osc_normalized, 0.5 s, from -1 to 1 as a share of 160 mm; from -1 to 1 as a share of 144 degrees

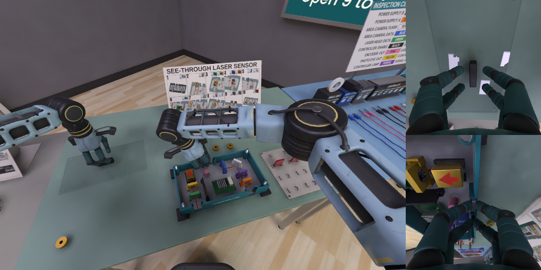R 467 1 60, 15 -38 -91, 96 27 5, 0, tips 19 -7 131, 19 9 131, -19 5 130, -19 -6 130. L 484 382 51, 0 0 -100, -94 -34 0, 32, tips 18 24 131, 19 -24 131, -19 -24 131, -19 24 131. Base. Head 0 47. Camera 134 3 549, 68 0 -73, 0 -100 0

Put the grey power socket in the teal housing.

[0.000, 0.001, 0.015, 0.000, 0.000, 0.000, 0.82, -0.002, -0.118, 0.039, 0.013, 0.173, 0.075, 0.000, 0.158, 0.067, 0.000, -0.146, 0.061, 0.000, 0.000, 0.000, 0.000, 0.000, 0.000, 0.43, 0.000, 0.000, 0.000, 0.000, 0.000, 0.000, 0.000, 0.000, 0.000, 0.000, 0.000, 0.000, 0.000, 0.000, 0.000, 0.000, 0.000]
